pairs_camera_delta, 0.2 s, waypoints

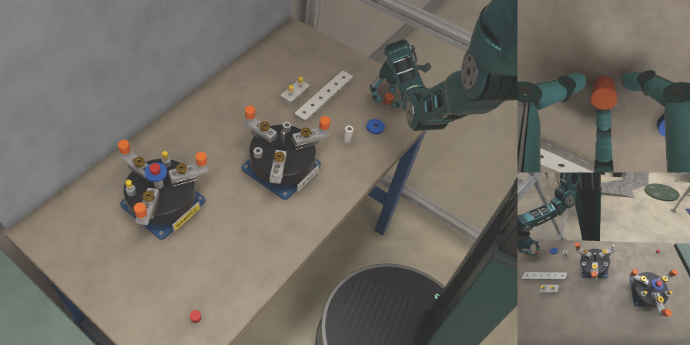R 412 -238 1690, -1 60 80, -44 71 -55, 45, tips 0 -31 153, 27 16 152, -27 16 152. Camera 1221, 1 -60 -80

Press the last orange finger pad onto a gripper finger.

position x=+0 y=+1 z=+0 rotation rx=+0.0 ry=+0.0 rz=-0.5 grip=-19 thumb thumb_x=+0 thumb_y=+11 thumb_z=+0 index index_x=-8 index_y=-4 index_z=+0 middle middle_x=+8 middle_y=-5 middle_z=+0
